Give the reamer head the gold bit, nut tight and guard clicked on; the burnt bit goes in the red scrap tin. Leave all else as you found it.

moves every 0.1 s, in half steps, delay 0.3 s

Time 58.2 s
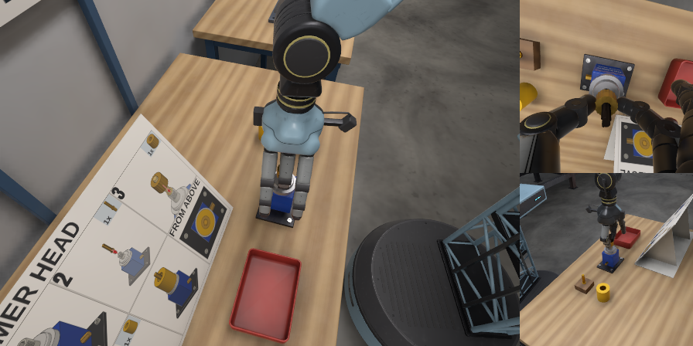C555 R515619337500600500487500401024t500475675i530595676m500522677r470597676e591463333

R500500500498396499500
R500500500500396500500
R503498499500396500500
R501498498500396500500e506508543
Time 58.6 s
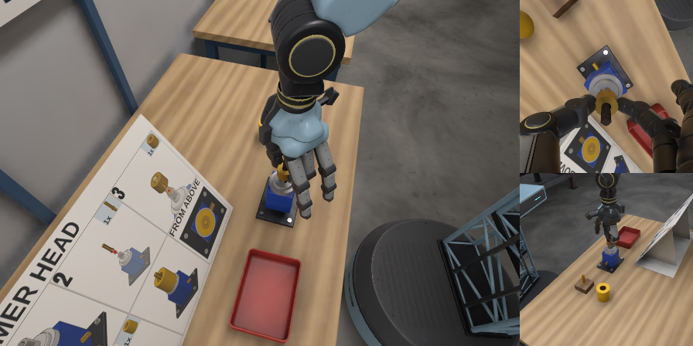C555 R515619337500600500566500425024t500475675i530595676m500523677r470597676e592464342

R500500500498406499500
R500500500498444499500
hold
R501498498499498502500
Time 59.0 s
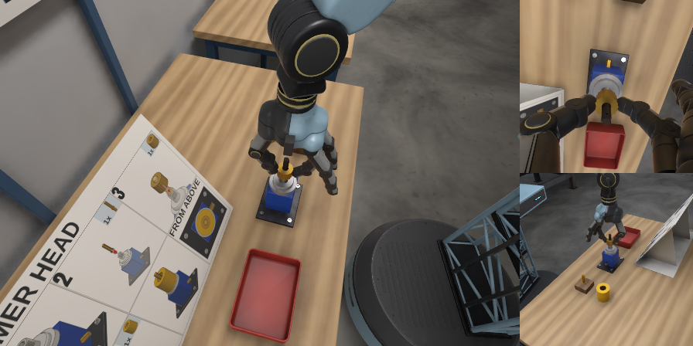C555 R515619337500600500599500483024t500475675i530595676m500523677r470597676e593466351

hold
hold
R500482500e510496506
R500464500e521492517
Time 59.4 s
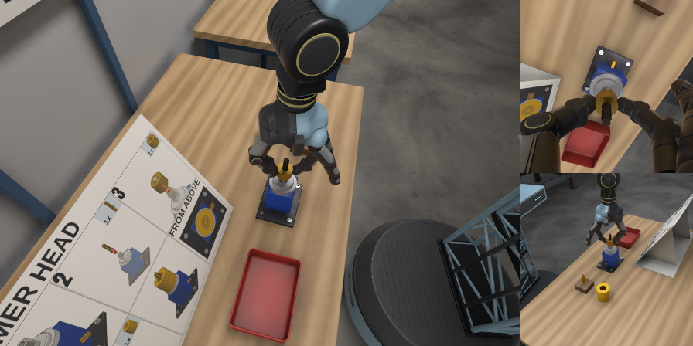C555 R515619337500600500600500508024t500475675i530595676m500523677r470597676e593466355

R502450501e530488523
R500446500500502500500e531488525
R498444499500504500500e531490524
R499440502498514499500e533488515
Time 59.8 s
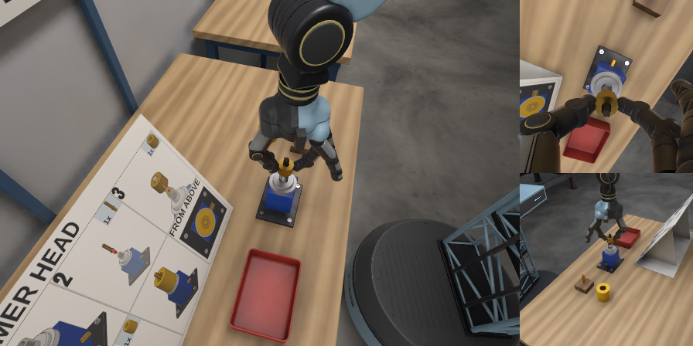C555 R515614337500600500600500508024t500475675i530595676m500523677r470597676e596465357

R499428502498540499500e537476489
R497412501501568498500e543464463
R497404501501584498500
R493406506500592500500
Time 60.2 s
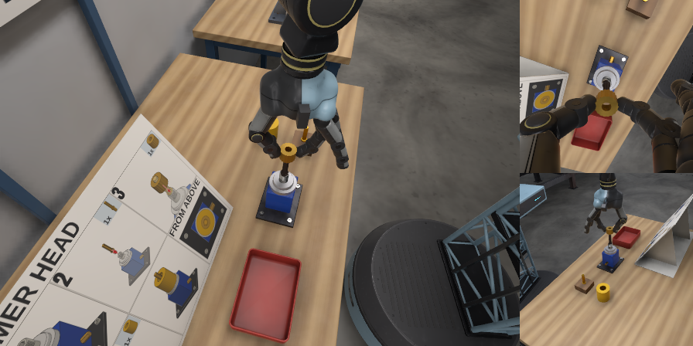C555 R515602337500600500600500500024t500475675i530595676m500523677r470597676e603462361

R482422517500594500500
R473444524500594500500
R468468530499594497500
R467484534499596497500
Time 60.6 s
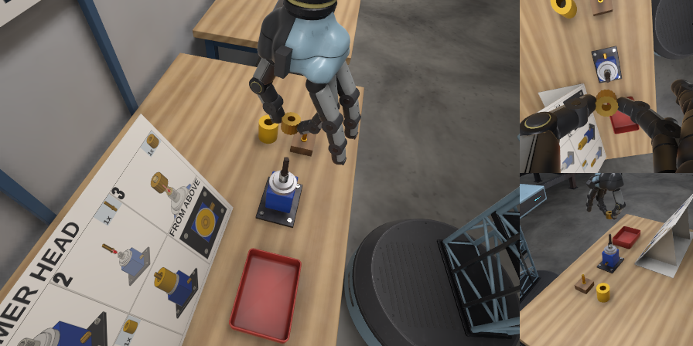C555 R514585338500600500586500449024t500475675i530595676m500523677r470597676e612455352

R461496538500596500500
R456506540502594501500
R452510543502594501500
R451512545500594500500
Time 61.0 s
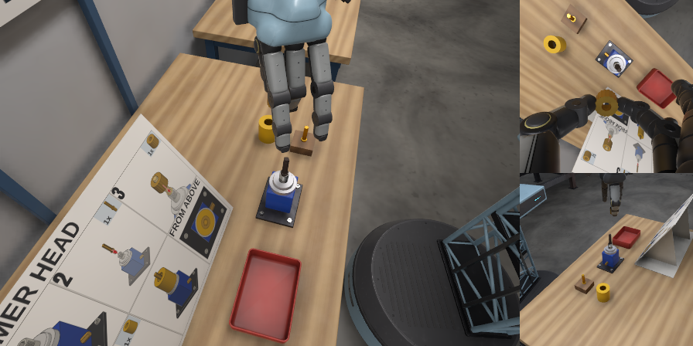C555 R507576344501600499525499403024t500475675i530595676m500523677r470597676e611454348

R454514544500594500500
R457518541502594501500
R462522536502596501500
R465528533502592501500
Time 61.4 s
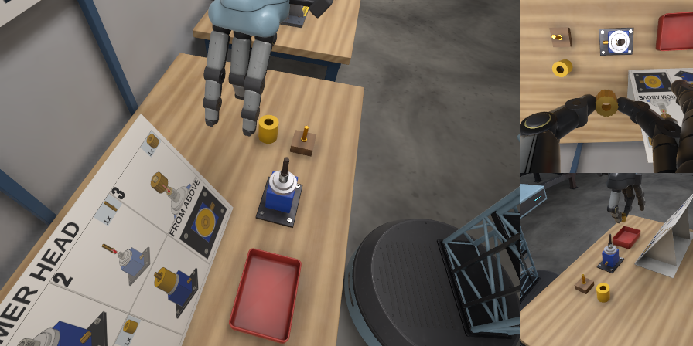C555 R497578354500600499458499409024t500475675i530595676m500523677r470597676e602459347

R468540532502580501500
R468552530502564501500
R472574525499538502500
R479594520
